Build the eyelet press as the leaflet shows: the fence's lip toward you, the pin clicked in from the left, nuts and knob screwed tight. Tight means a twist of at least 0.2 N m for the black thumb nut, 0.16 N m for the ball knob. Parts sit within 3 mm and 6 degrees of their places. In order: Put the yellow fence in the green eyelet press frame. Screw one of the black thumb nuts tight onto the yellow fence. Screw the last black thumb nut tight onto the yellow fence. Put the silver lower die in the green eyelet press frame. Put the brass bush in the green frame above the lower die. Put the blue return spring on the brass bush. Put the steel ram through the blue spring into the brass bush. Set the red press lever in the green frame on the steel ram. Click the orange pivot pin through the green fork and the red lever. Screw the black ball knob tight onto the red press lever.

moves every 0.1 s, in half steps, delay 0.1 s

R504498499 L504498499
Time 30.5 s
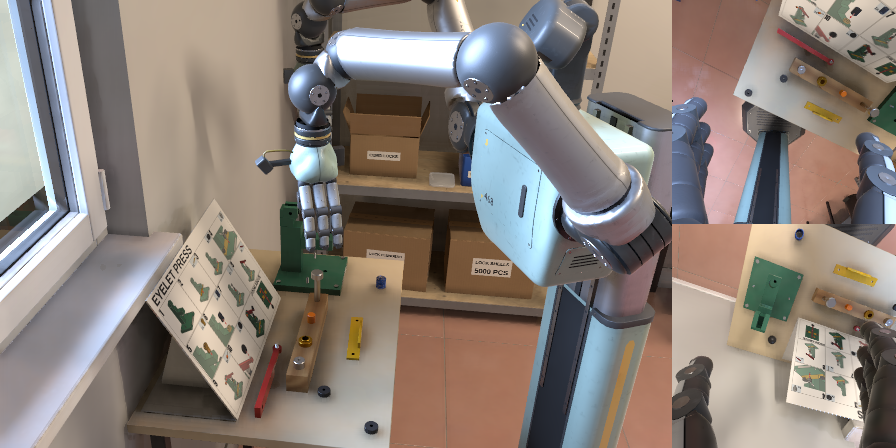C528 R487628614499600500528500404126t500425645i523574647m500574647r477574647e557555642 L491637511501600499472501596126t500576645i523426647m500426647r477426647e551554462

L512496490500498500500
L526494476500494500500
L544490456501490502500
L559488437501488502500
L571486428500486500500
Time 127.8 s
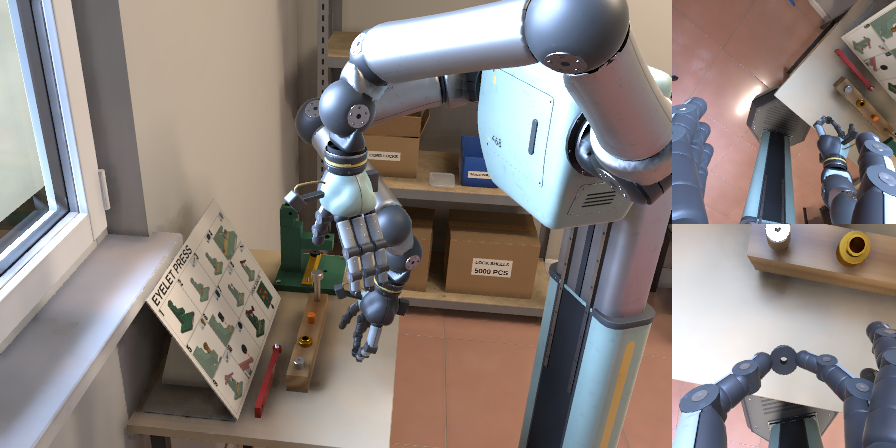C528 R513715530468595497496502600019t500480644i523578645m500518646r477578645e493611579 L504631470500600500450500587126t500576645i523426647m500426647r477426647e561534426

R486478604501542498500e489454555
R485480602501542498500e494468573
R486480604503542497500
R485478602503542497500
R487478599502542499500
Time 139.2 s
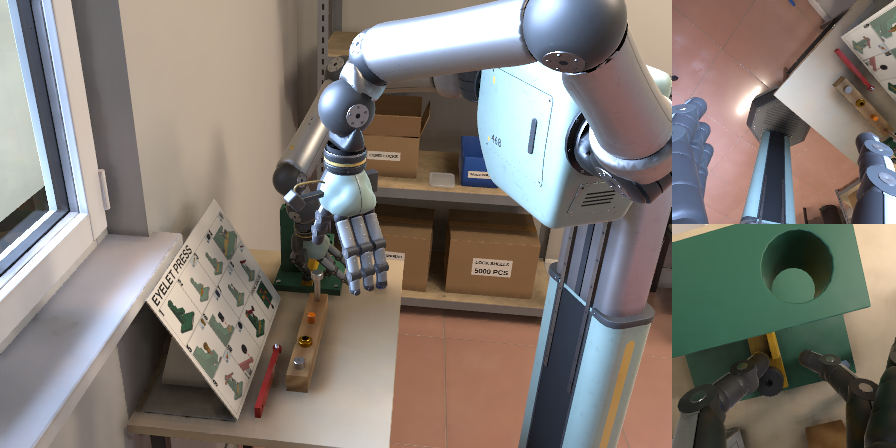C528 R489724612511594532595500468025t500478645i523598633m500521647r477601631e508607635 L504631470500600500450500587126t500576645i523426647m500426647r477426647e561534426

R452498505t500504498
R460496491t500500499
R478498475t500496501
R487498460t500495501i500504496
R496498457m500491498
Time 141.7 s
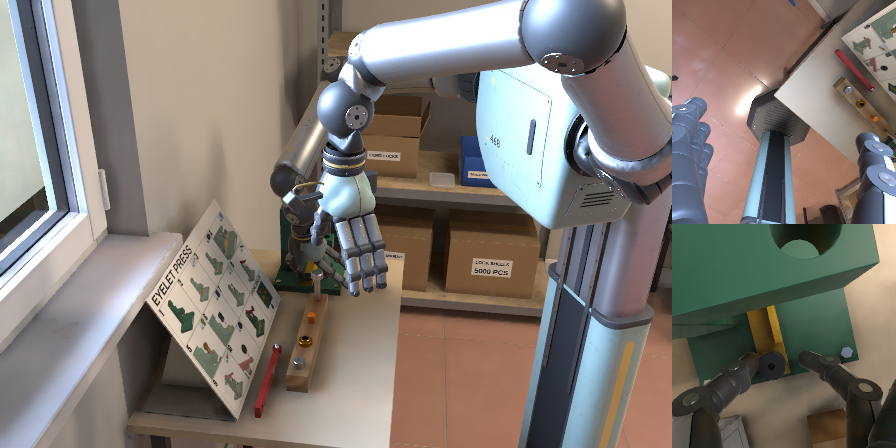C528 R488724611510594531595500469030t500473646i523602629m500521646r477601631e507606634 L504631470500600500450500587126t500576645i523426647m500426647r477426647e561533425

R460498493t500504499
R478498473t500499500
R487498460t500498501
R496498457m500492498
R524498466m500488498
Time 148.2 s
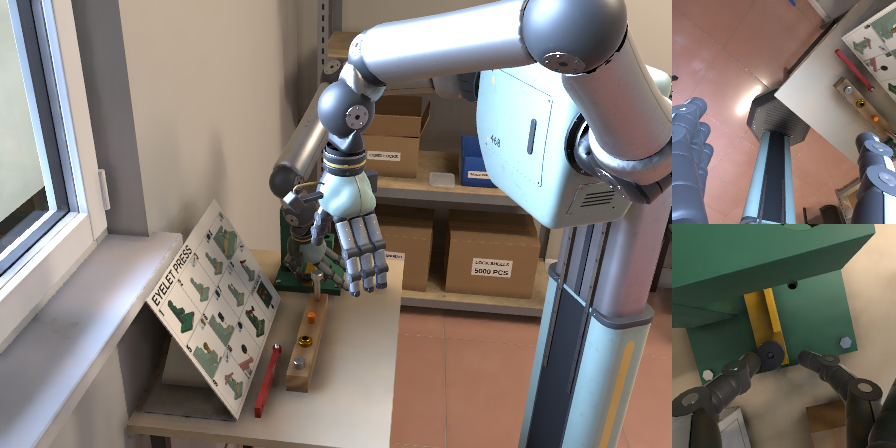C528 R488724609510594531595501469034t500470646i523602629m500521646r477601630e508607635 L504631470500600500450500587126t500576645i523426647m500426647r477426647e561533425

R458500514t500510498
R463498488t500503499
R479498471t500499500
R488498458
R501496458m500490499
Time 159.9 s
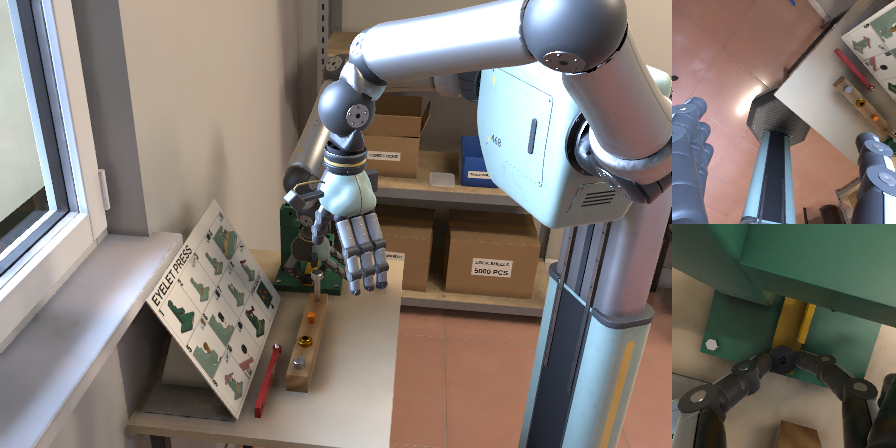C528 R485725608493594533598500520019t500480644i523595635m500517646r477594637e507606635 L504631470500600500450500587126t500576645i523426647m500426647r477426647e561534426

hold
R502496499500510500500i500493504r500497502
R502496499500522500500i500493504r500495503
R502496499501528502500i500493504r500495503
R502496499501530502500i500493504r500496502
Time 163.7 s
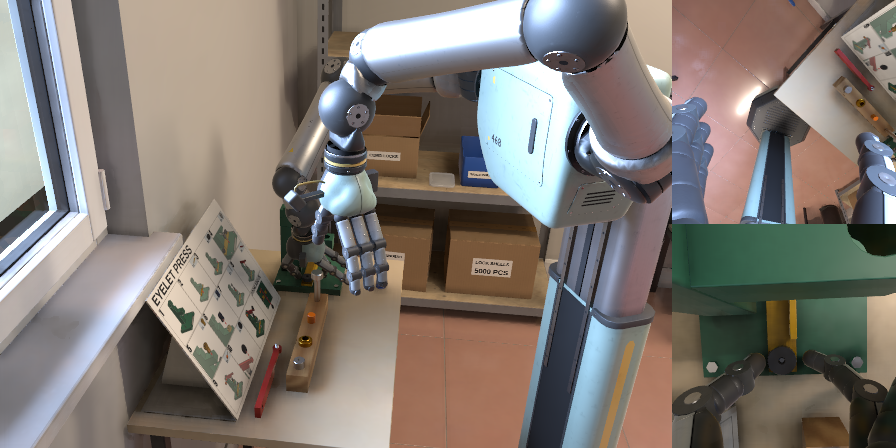C528 R485724608501594533600500495033t500474645i523602630m500525646r477603629e506607633 L504631470500600500450500587126t500576645i523426647m500426647r477426647e561533426

R504498499500470500500
R504498499500470500500
R504498499500472500500
R504498501500482500500
hold
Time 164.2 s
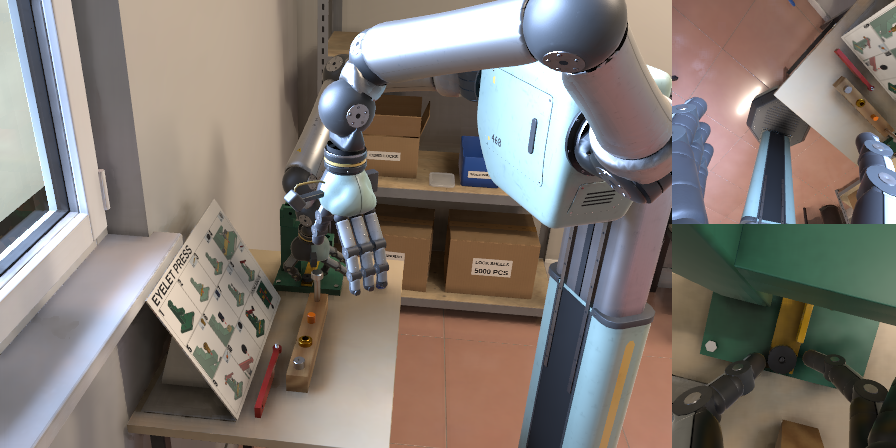C528 R485724608493594532598500520033t500474645i523602630m500525646r477603629e507606635 L504631470500600500450500587126t500576645i523426647m500426647r477426647e561533426

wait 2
Rt500504500m500496500
hold
Rt500505500m500496500
Rt500504500m500496500
Rt500499500m500496500
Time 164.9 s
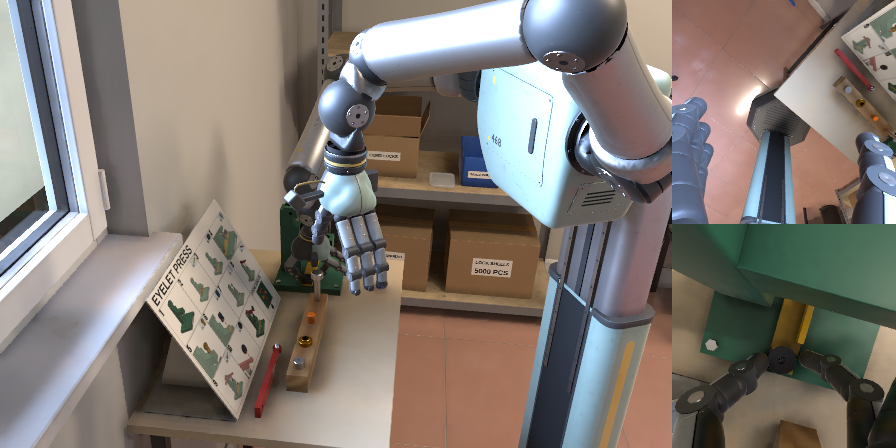C528 R485724608493594532598500520026t500477645i523602630m500521646r477603629e507606635 L504631470500600500450500587126t500576645i523426647m500426647r477426647e561533426

Rt500499500m500496500
Rm500496500
Rm500495500
Rt500508497i500499501m500489496r500498502
Rt500519493i500495504m500475488r500494505
Rt500528488i500494505m500464478
Rt500527488i500494505r500494505
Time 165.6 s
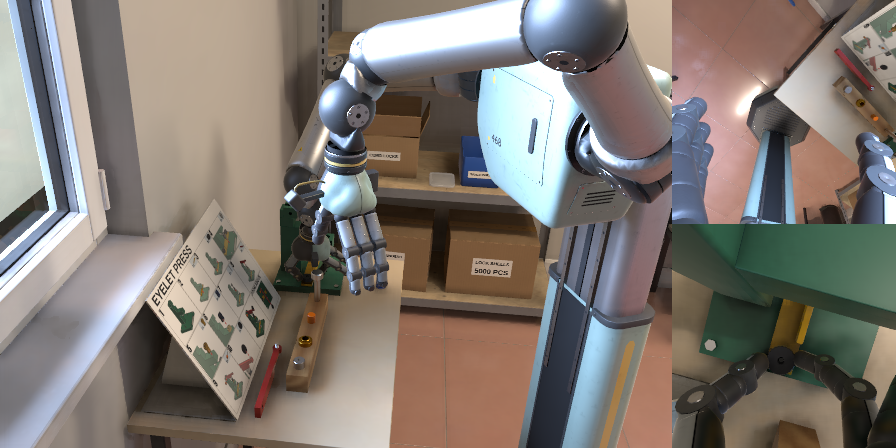C528 R485725608493594532598500520020t500478644i523600632m500515646r477600632e508606635 L504631470500600500450500587126t500576645i523426647m500426647r477426647e561534426

R501496498i500494505m500464478r500494505
R501496498500510500500i500494505m500463478r500494505
R501496498500522500500i500493505r500493505e490498486
R501496498501528502500r500494504
R501496498501530502500
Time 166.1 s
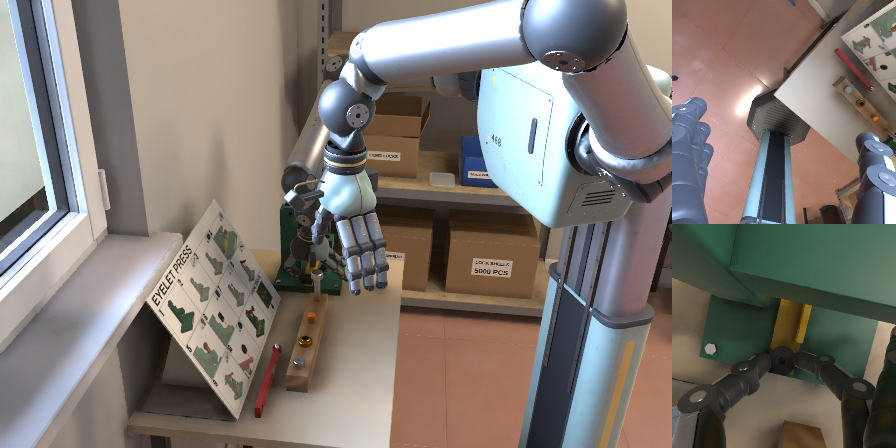C528 R485725608497594533599500510019t500479644i523591639m500516646r477591639e506606633 L504631470500600500450500587126t500576645i523426647m500426647r477426647e561534426

R500496500500534500500i500497502r500496502
R501496502500534500500i500497502r500496502
R501498504502532499500
R502498506502532499500r500495502
R502496506501532502500
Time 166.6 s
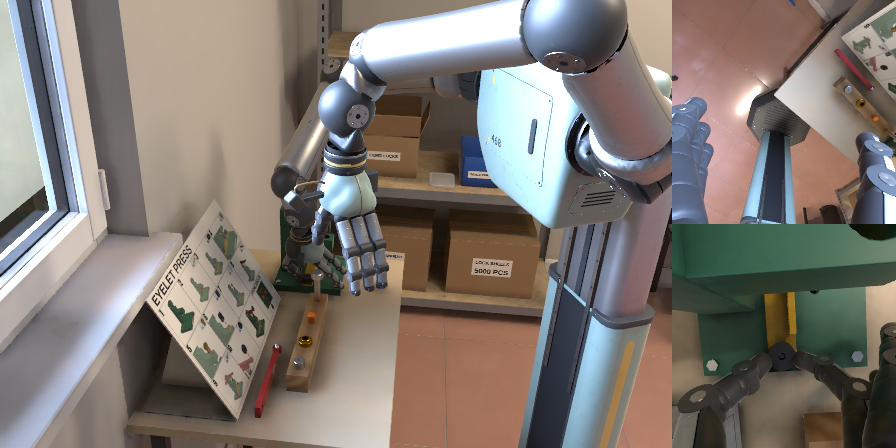C528 R485725607507594532598500481018t500480644i523586642m500516646r477585642e505607631 L504631470500600500450500587126t500576645i523426647m500426647r477426647e561534426

R504496505501530502500r500495502
R502498501500520500500r500495502
hold
hold
Rt500521491m500467481
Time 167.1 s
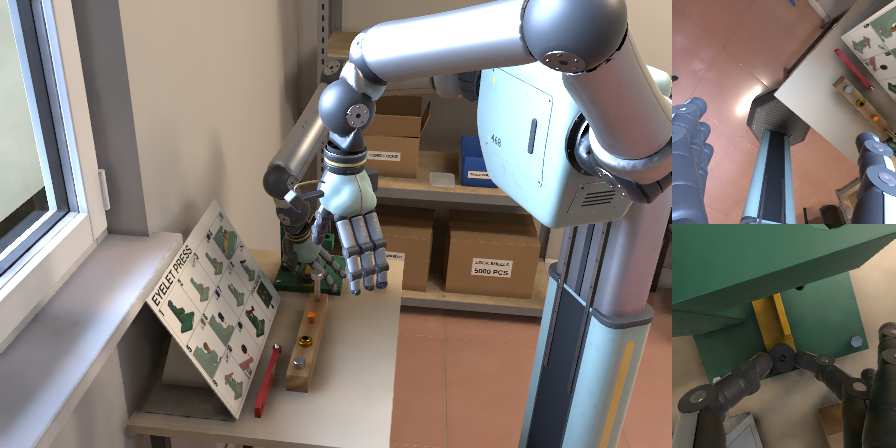C528 R485724608512595530593500464018t500480644i523586642m500516646r477578645e505608631 L504631470500600500450500587126t500576645i523426647m500426647r477426647e561534426

Rt500509497m500485494r500501500
Rt500499500m500500501
Rm500501500
Rt500499500
Rm500500499
Rt500498500m500501500
Rt500496500m500504500
Rt500496500m500504500
hold
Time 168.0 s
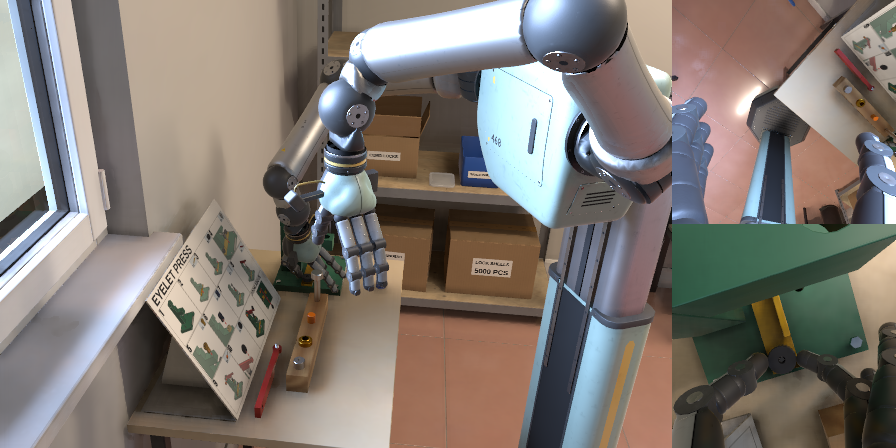C528 R485724608512594530593500464027t500476644i523586642m500520647r477579645e506608631 L504631470500600500450500587126t500576645i523426647m500426647r477426647e561534426

Ri500506496m500503500r500509495
Ri500509494r500514492
Rt500501501m500502500r500516490
Ri500507494r500513491
Rt500501501i500505496r500510492
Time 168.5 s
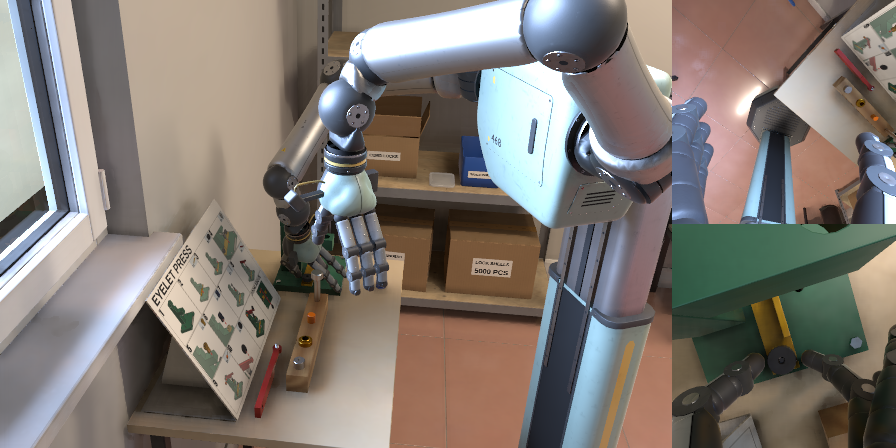C528 R485724608512594530593500464033t500474645i523594636m500524647r477592637e506608631 L504631470500600500450500587126t500576645i523426647m500426647r477426647e561534426

Ri500504496r500507495
Ri500506495r500505497
Ri500505496r500503498
R502498499500490500500i500504497r500501499
R504498499500478500500i500504497
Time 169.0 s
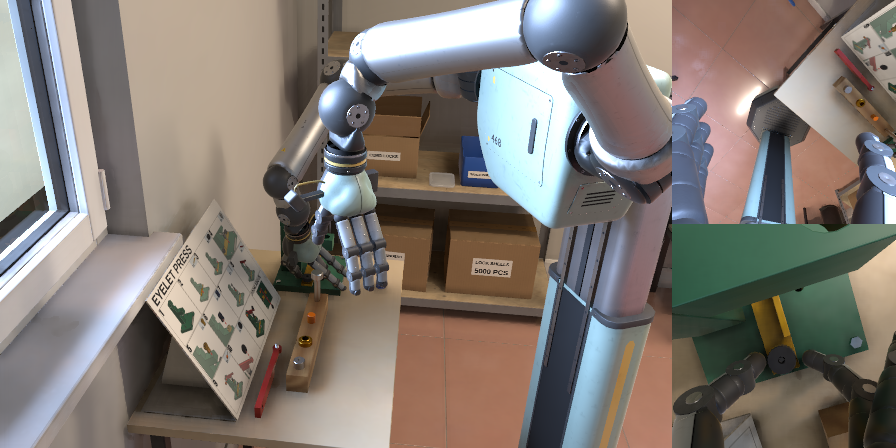C528 R485724608512594531594500465032t500474645i523598634m500524647r477601630e506608631 L504631470500600500450500587126t500576645i523426647m500426647r477426647e561534426

R504498501500472500500i500504496r500503498
R504498501500470500500
R504498499501468502500i500504496r500503497
R504496499501468502500t500499500i500504496
R502496499500468500500i500504496
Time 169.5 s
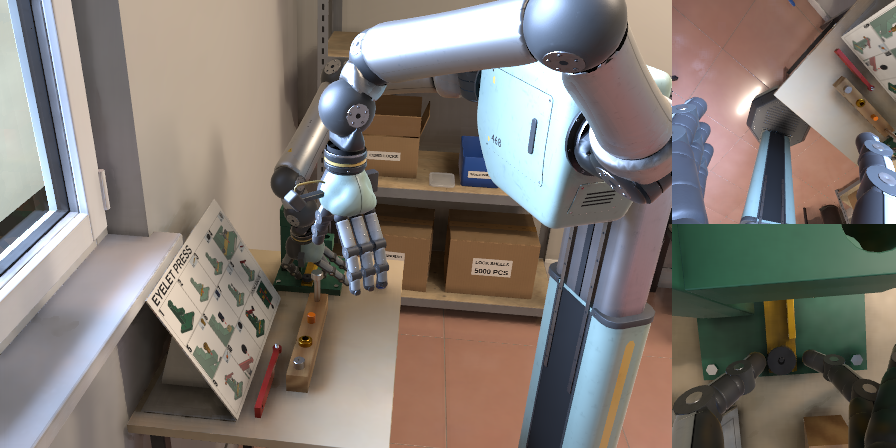C528 R485725608502594533600500492032t500474645i523599633m500524647r477603629e506607633 L504631470500600500450500587126t500576645i523426647m500426647r477426647e561534426

R502498499500468500500e498492501
R504498501500470500500
R504498499500474500500
R504498499500484500500i500504496
hold
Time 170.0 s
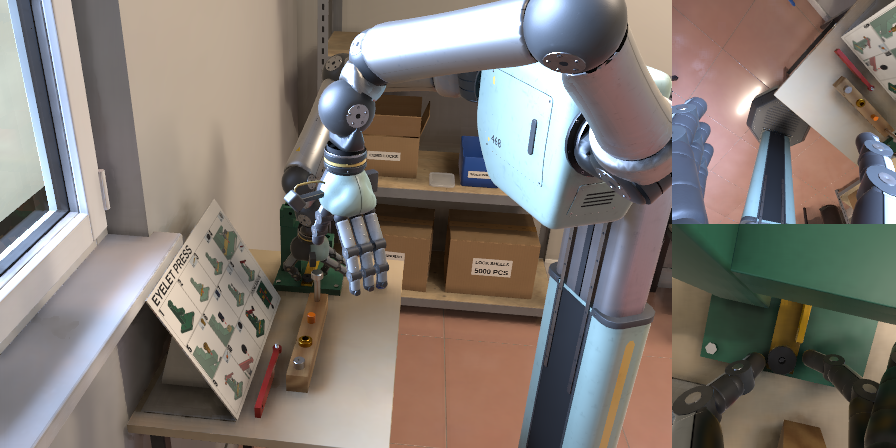C528 R485724608494594532598500519033t500474645i523598633m500524647r477603629e507605635 L504631470500600500450500587126t500576645i523426647m500426647r477426647e561534426

hold
Rt500504500m500497500
Rt500506500m500495500
Rm500495500
Rt500506500m500495500
Rt500501500m500495500
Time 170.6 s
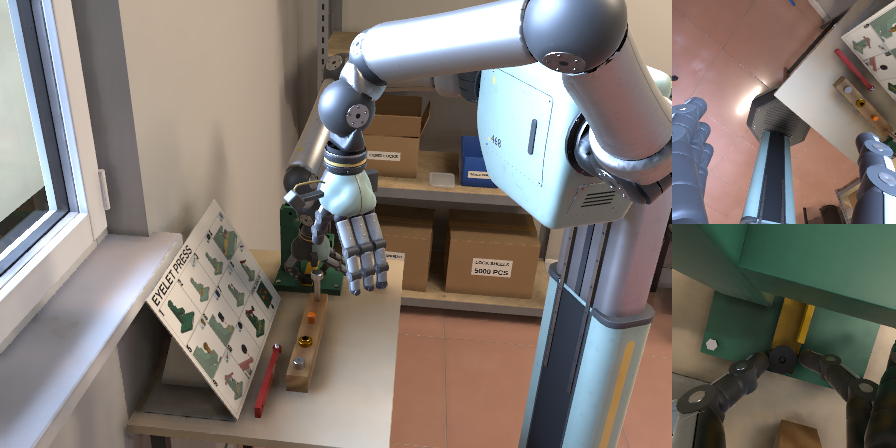C528 R485724608493594532598500520025t500478645i523598633m500520647r477603629e507605635 L504631470500600500450500587126t500576645i523426647m500426647r477426647e561534426

Rm500495500
Rt500505498i500504496m500495498
Rt500516494i500502498m500480491r500496504
Rt500526488i500499501m500468482r500494505
R502498499t500529486i500496503m500463478r500494505
Ri500495504r500494505
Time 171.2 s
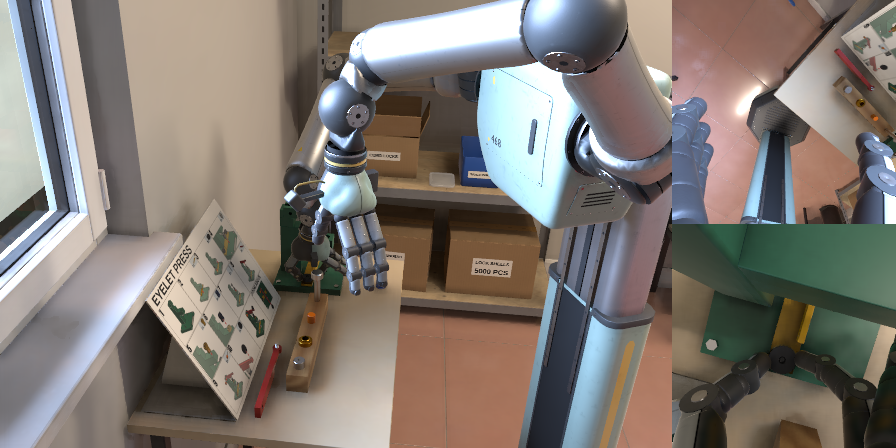C528 R485725608493594532598500520019t500480645i523596635m500516646r477599632e507605635 L504631470500600500450500587126t500576645i523426647m500426647r477426647e561534426

Ri500495504r500494505
Ri500494504r500493505
Ri500496503r500493505
hold
R504496499500504500500i500497502r500495503
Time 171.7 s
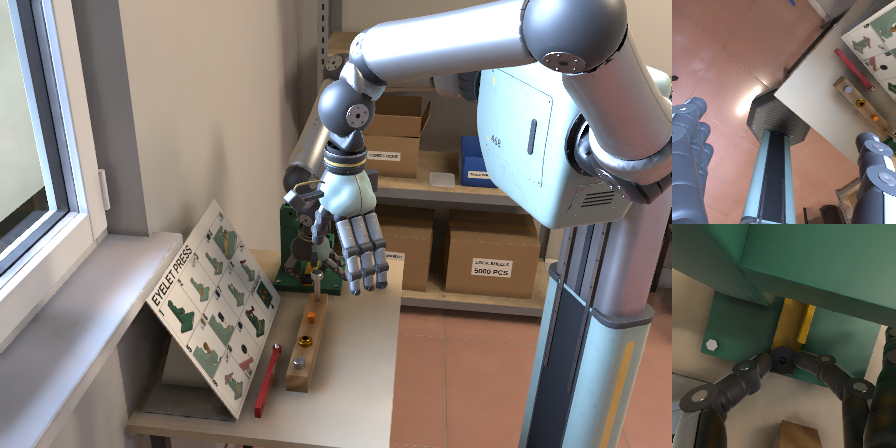C528 R485725608493594532598500520019t500480645i523590640m500516646r477590639e507605635 L504631470500600500450500587126t500576645i523426647m500426647r477426647e561534426

R502496499500514500500i500499500
R502496499501524502500
R502496499501532502500i500499500r500497502
R502496499500534500500t500527487i500496502m500463478r500497502
R502498501502534499500i500494503
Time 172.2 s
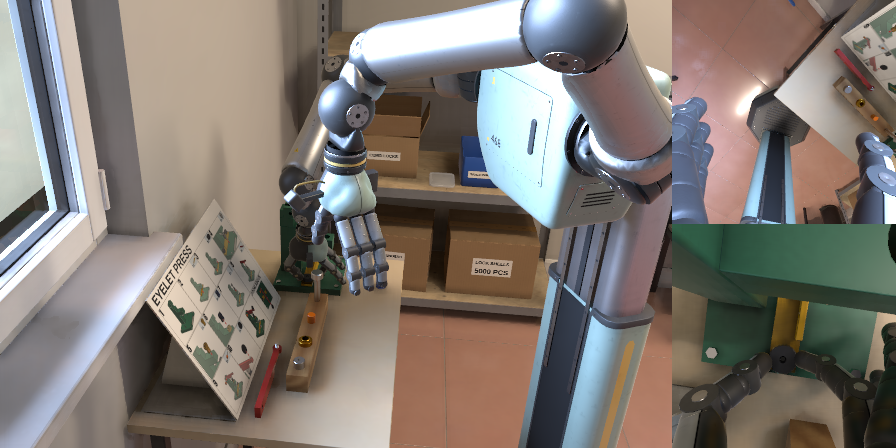C528 R485724608499595532600500501018t500481644i523587640m500516646r477585642e506607633 L504631470500600500450500587126t500576645i523426647m500426647r477426647e561534426

R503498503502532499500i500494503r500499500
R504496505500534500500i500495502
R504496505500532500500i500495502
R504498507502530499500r500498501
R505498511504526499500m500466480r500496502
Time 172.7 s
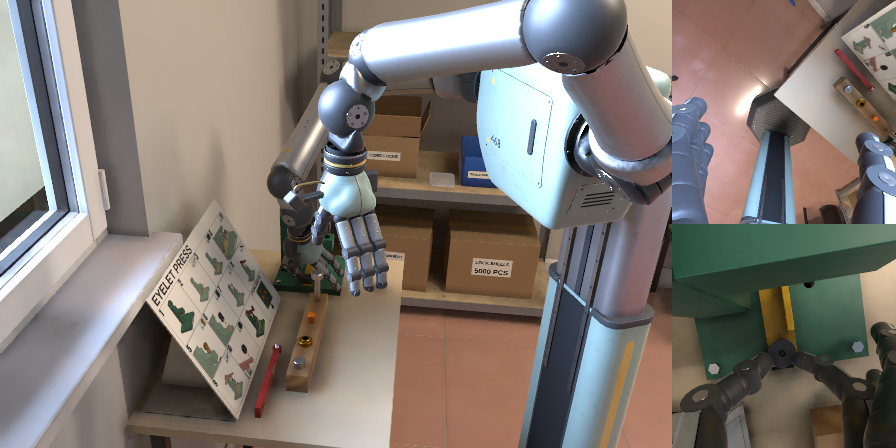C528 R484724606509595531596500472015t500482644i523579644m500514645r477583643e505608631 L504631470500600500450500587126t500576645i523426647m500426647r477426647e561534425

hold
hold
Rt500522490m500471484
Rt500509497m500487495r500501500
Rt500499500m500500501
R508498514502502499500m500501500
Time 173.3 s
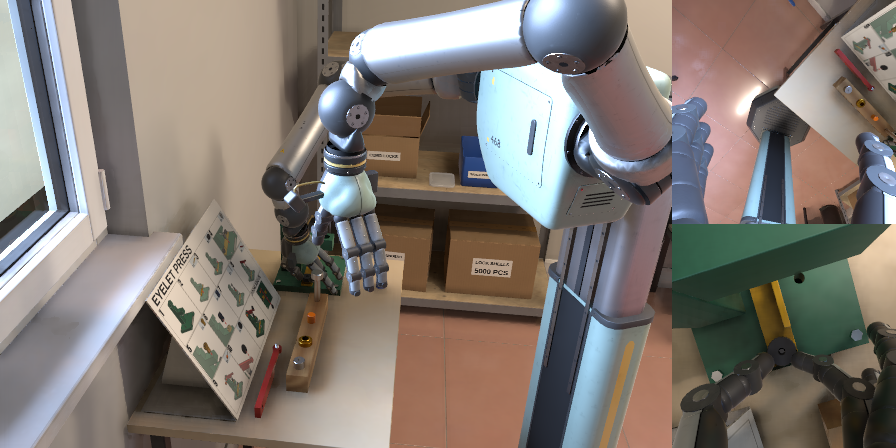C528 R484724606512595530593500465016t500481644i523578645m500515645r477581644e505608631 L504631470500600500450500587126t500576645i523426647m500426647r477426647e561534425

R508498512
Rt500501499m500499499
Rt500500499m500500499
Rt500496499i500506497m500505499r500505497
Rt500492500i500513493m500510500r500510494
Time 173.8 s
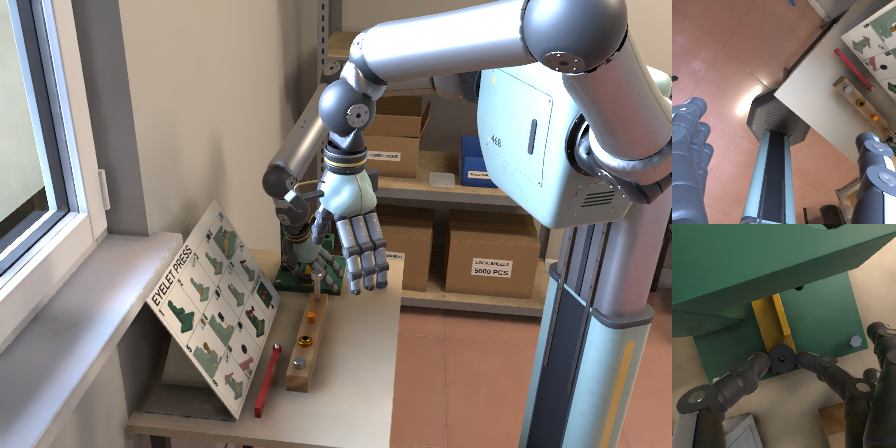C528 R485724608512594531593500464023t500478644i523578645m500518646r477581644e506608631 L504631470500600500450500587126t500576645i523426647m500426647r477426647e561534426

Rt500491500i500514492m500511501r500511493
Rt500494500i500513492m500507501r500511492
Rt500498501i500511492m500502501r500510492
Ri500509493r500511492
Ri500507495
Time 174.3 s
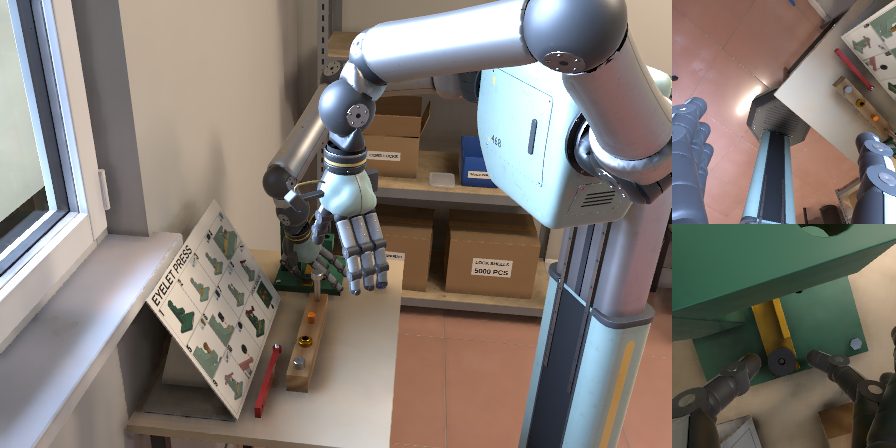C528 R485724608513594531593499464040t500470645i523596634m500528646r477596635e506608631 L504631470500600500450500587126t500576645i523426647m500426647r477426647e561534426

Rt500501500r500505496
Ri500503498
Rr500501499
hold
R502482491
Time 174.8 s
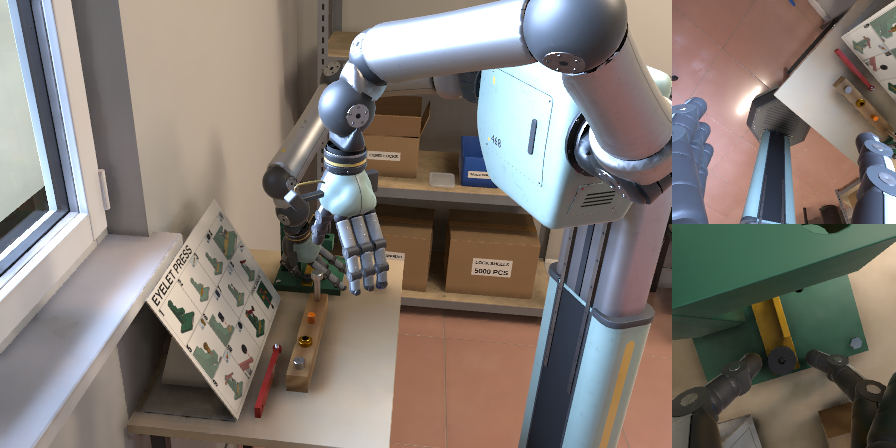C528 R485724608513594531593499464039t500471645i523602629m500527647r477602629e506608631 L504631470500600500450500587126t500576645i523426647m500426647r477426647e561534426

R501464481e493478496
R500440471497498503500e489456497
R501418466492496502500e498442513
R505406465488494503500e504434522
R507400465485492504500e512436528
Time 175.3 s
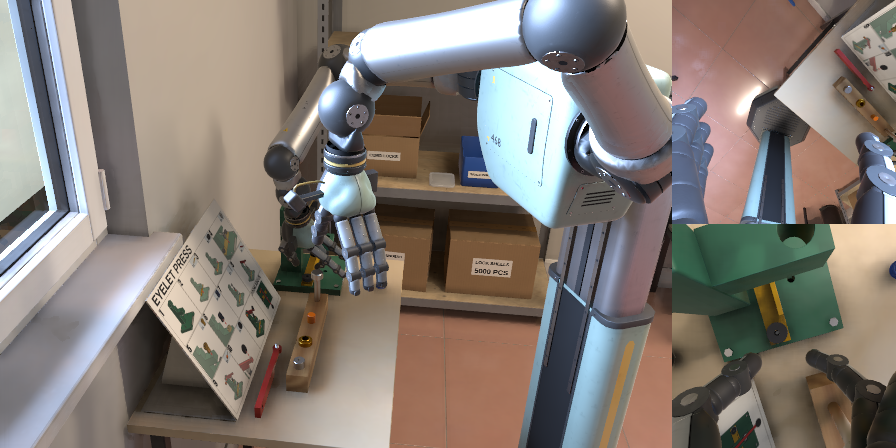C528 R485707600509596526594500467039t500471645i523602629m500527647r477602629e505596634 L504631470500600500450500587126t500576645i523426647m500426647r477426647e561534426

R507402459482492503500e514440527
R509406450482490503500e513444515
R512426432482490503500e502458501
R513450413482490503500e489478484
R513476401483490505500e478494467
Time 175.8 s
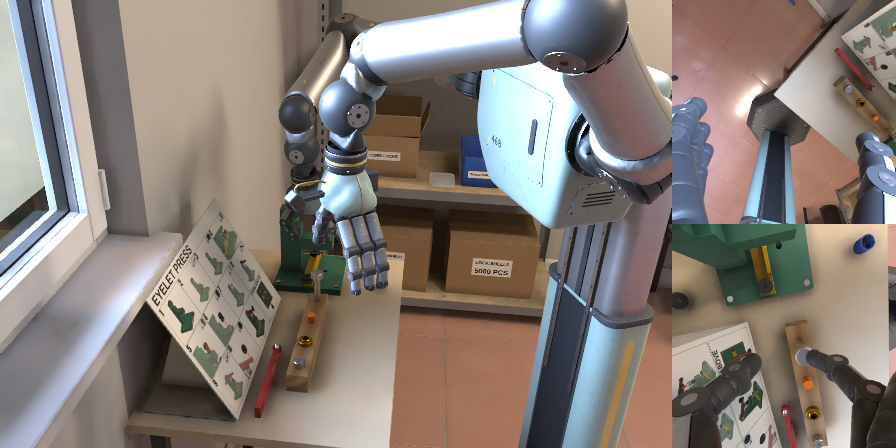C528 R487685584503600509597499476039t500471645i523602629m500527647r477602629e508583638 L504631470500600500450500587126t500576645i523426647m500426647r477426647e561534426

R517492398485492504500e471502456
R513498415487494504500e475502463
R510498439490494503500
R508500469494496502500
hold
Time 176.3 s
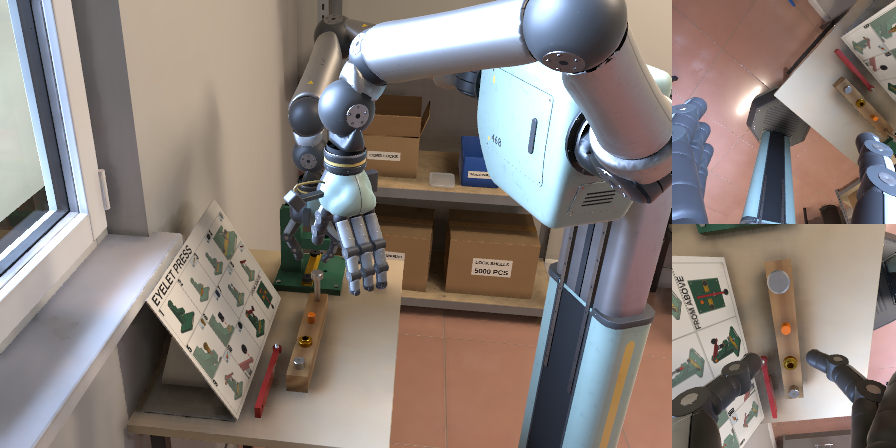C528 R489684564500600499598500482039t500471645i523602629m500527647r477602629e502583629 L504631470500600500450500587126t500576645i523426647m500426647r477426647e561533426

R502498499
hold
hold
B499496495
B498488485
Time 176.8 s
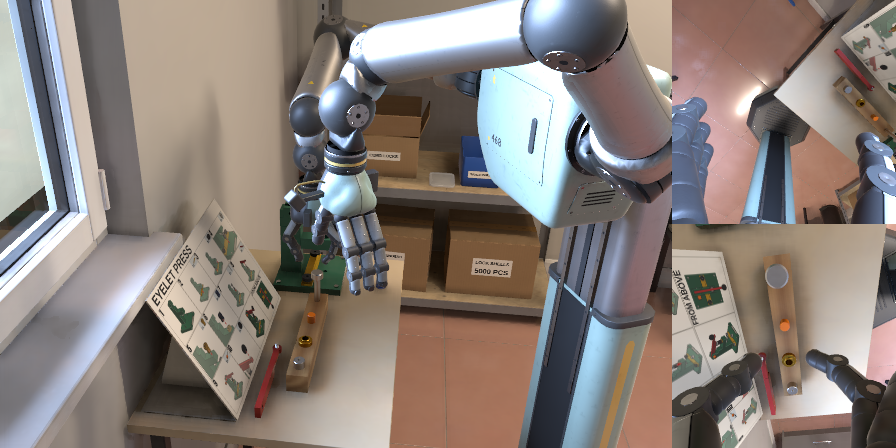C528 R490684564500600499598500482039t500471645i523602629m500527647r477602629e503583631 L504631471500600500451500587126t500576645i523426647m500426647r477426647e560533426

B496477472
B494467460
B492459449
B490452440
B489447434
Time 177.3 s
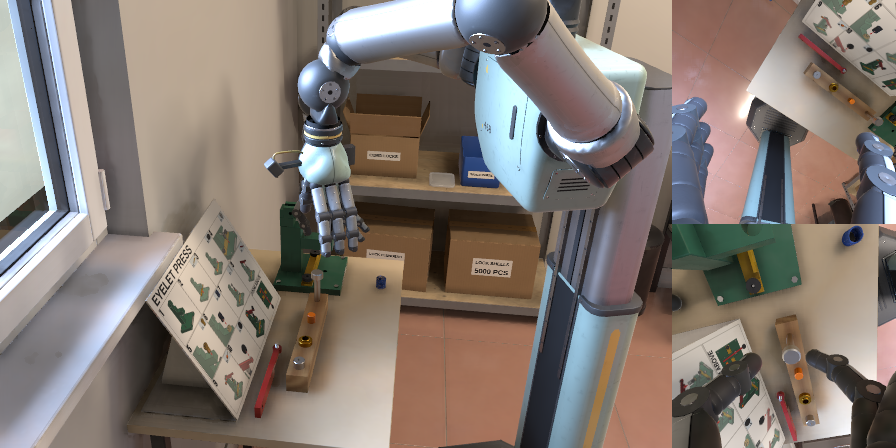C528 R495685604500600499594500466039t500471645i523602629m500527647r477602629e519583667 L493631509500600500466500594126t500576645i523426647m500426647r477426647e542533455

B488443428
B487440425
B486440424
B487441426
B488445430
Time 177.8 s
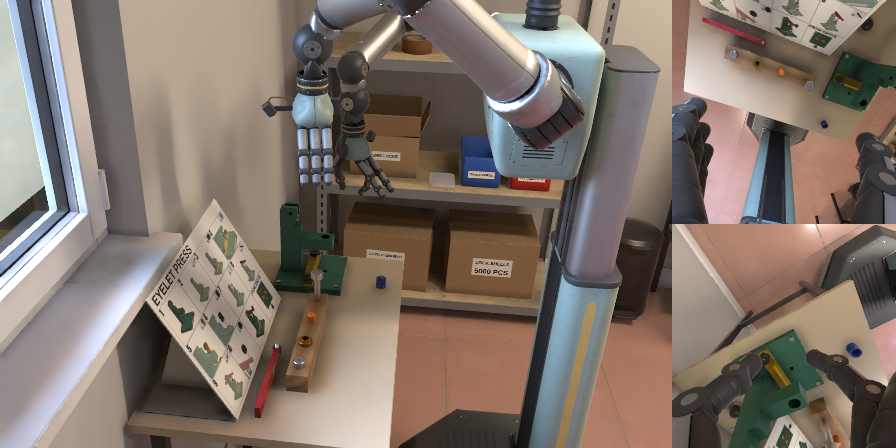C528 R519685666500600499581500441039t500471645i523602629m500527647r477602629e560583720 L492631576500600500493500600126t500576645i523426647m500426647r477426647e524533510

B489450438
B491457446
B493465455
B495474466
B497483479
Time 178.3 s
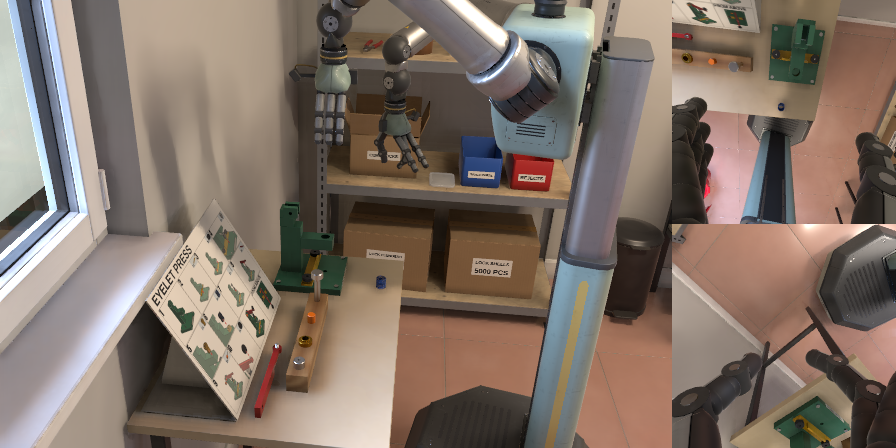C528 R546684703499600499568500426039t500471645i523602629m500527647r477602629e595583748 L502631620500600499512501599126t500576645i523426647m500426647r477426647e520534549

B499493492
hold
hold
hold
hold
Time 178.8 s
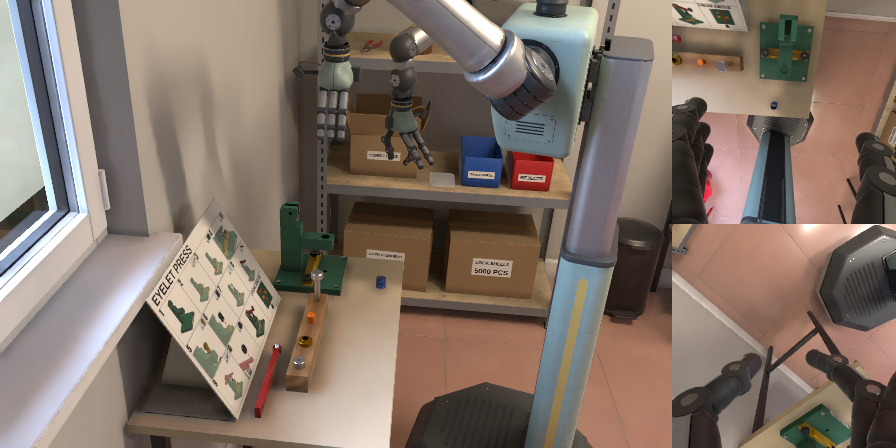C528 R548684705500600499567500426039t500471645i523602629m500527647r477602629e598583750 L502631622500600500514500599126t500576645i523426647m500426647r477426647e520534553

hold
hold
hold
hold
hold
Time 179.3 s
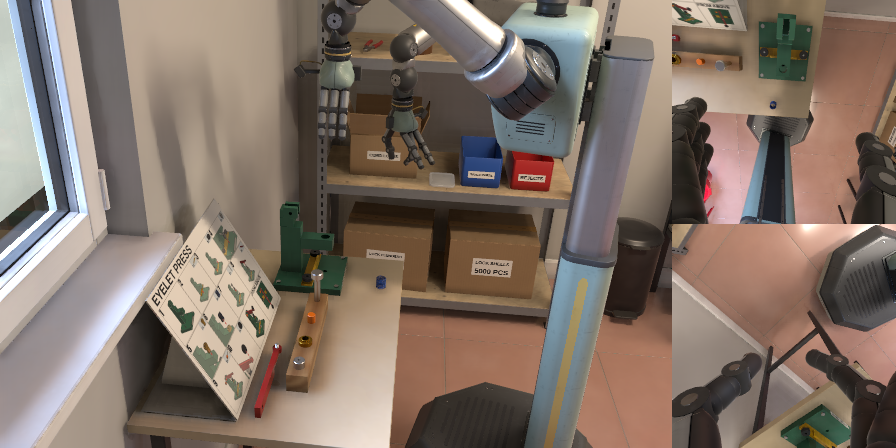C528 R548684706499600499567500426039t500471645i523602629m500527647r477602629e599583750 L502631623500600500514500599126t500576645i523426647m500426647r477426647e520533553

hold
Li500495498r500495498
Li500487494r500487494
Li500477487r500477487
hold
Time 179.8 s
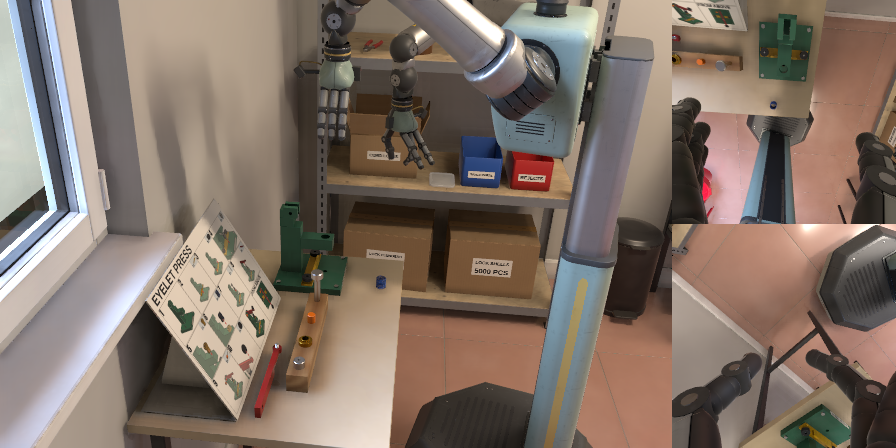C528 R548684706499600499567500426039t500471645i523602629m500527647r477602629e599583750 L502631623500600500514500599126t500576645i523415642m500426647r477415642e520533553

Li500484489r500484489
Li500490492r500490492
Li500494495r500494495
hold
L501500496t500498500m500502500
L498512480501494498500t500495500m500505500
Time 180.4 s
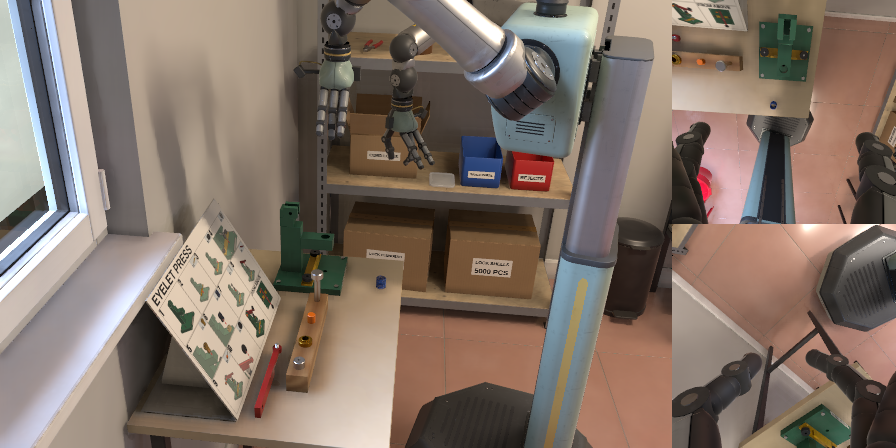C528 R548684706499600499567500426039t500471645i523602629m500527647r477602629e599583750 L502631623500600500514500599126t500576645i523398630m500426647r477398630e520534553

L495528460504486493500t500492500m500508500
L490548436507480488500t500490500m500510500
L485562419508474485500t500489500m500511500e476564417
L484568409508470485500t500491500m500511500e480578408
L484568409508470485500t500493500m500511500e488586406
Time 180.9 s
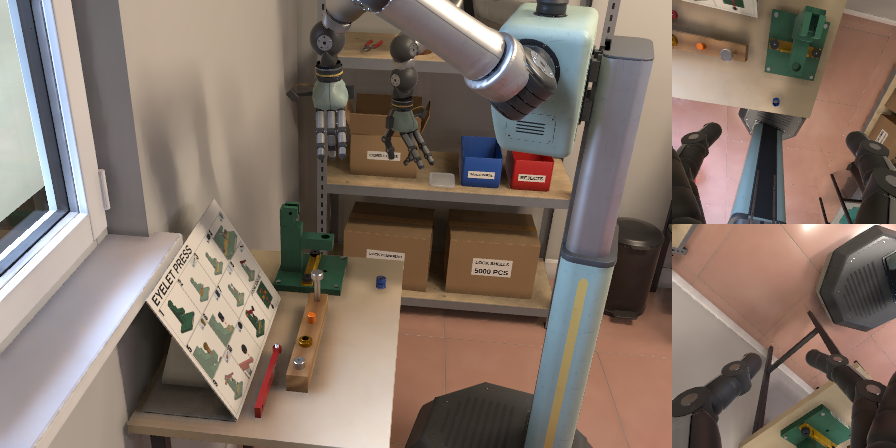C528 R548684706499600499567500426039t500471645i523602629m500527647r477602629e599583750 L500642609509599506496495600106t500563645i523398629m500439647r477398629e515547534

L485566411508470483500t500494500m500511500e497588409
L485566411508470483500t500494500m500511500e508580419
L487568410506470486500t500493499m500511500e516580425
L486566415506472486500t500492499m500511500
L486568413508472485500t500492499m500512500e527568440
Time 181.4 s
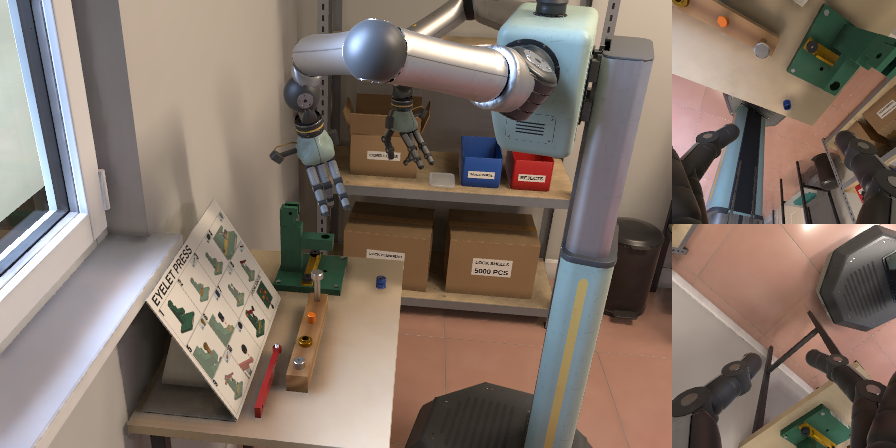C528 R548684706499600499567500426039t500471645i523602629m500527647r477602629e599583750 L495661584521596517467491594081t500554645i523398629m500455647r477398629e519569510

L486566415508470485500t500492500m500512500e529562448
L487568412506470484500t500491500m500512500e527554455
L488566414506470484500t500491500m500506500e524554466
L488566414508470485500t500491500m500505500e523544471
L488566414508470485500t500491500m500504500e518540482
